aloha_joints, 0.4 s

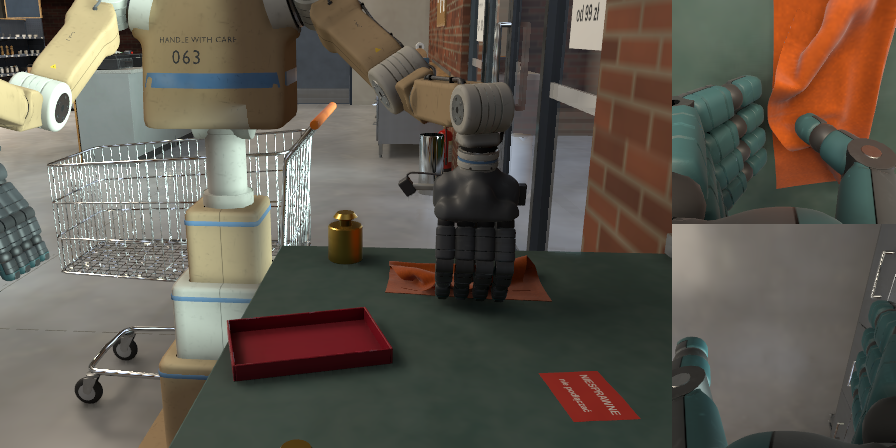R joints 52 14 57 16 -106 -83, 662 -241 77, 0 0 -100, 0 100 0, 156, tips 0 -96 181, 43 93 184, 14 93 184, -14 93 184, -43 93 184. L joints 47 39 38 30 -97 -20, 587 541 35, -10 0 -99, -99 5 10, 32, tips 0 25 180, 43 -32 184, 14 -32 184, -14 -32 184, -43 -32 184. Torso joints 578. Camera 1566 424 401, -96 -9 -28, -9 100 -1
[0.820, 0.684, 0.657, 0.519, -1.689, -0.353, 0.20, 0.000, 0.025, 0.180, 0.043, -0.032, 0.184, 0.014, -0.032, 0.184, -0.014, -0.032, 0.184, -0.043, -0.032, 0.184, 0.901, 0.238, 0.988, 0.271, -1.853, -1.441, 1.00, 0.000, -0.096, 0.181, 0.043, 0.093, 0.184, 0.014, 0.093, 0.184, -0.014, 0.093, 0.184, -0.043, 0.093, 0.184, 0.578]

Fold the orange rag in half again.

[0.743, 0.728, 0.864, 0.588, -1.773, -0.283, 0.29, 0.000, 0.037, 0.180, 0.043, -0.034, 0.184, 0.014, -0.034, 0.184, -0.014, -0.034, 0.184, -0.043, -0.034, 0.184, 0.901, 0.238, 0.990, 0.271, -1.854, -1.441, 1.00, 0.000, -0.096, 0.181, 0.043, 0.093, 0.184, 0.014, 0.093, 0.184, -0.014, 0.093, 0.184, -0.043, 0.093, 0.184, 0.578]
